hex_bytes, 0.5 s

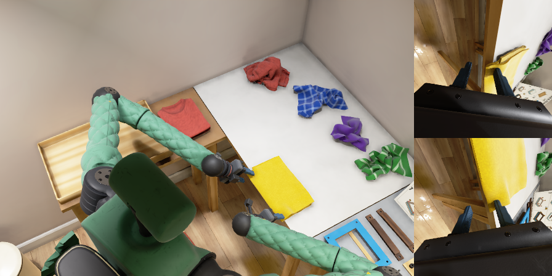R 217 1621 729, 66 67 35, 59 -74 31, 48. L 110 1619 933, 68 72 16, 70 -69 17, 48. Base. Camera 1620, -3 82 57, 100 4 0

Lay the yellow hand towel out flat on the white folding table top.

7F68688038007EA810D2E7FF867803800800800D42800800800
